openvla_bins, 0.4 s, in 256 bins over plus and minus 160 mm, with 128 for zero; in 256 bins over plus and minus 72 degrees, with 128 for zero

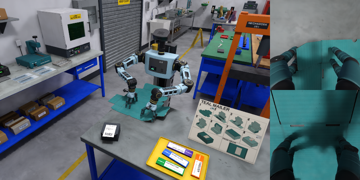R -31 123 1620, -2 86 51, 50 -43 75, 112, tips 19 -66 131, 19 66 131, -19 67 131, -19 -67 131. L 104 219 1434, -29 88 38, -83 -42 35, 85, tips 18 50 131, 19 -51 131, -19 -50 131, -19 50 131. Base. Camera 950, 2 -86 -51

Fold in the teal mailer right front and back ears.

128 128 128 128 128 128 255 128 128 128 128 128 128 128 128 128 128 128 128 98 94 128 131 127 133 193 128 128 128 128 128 128 128 128 128 128 128 128 128 128 128
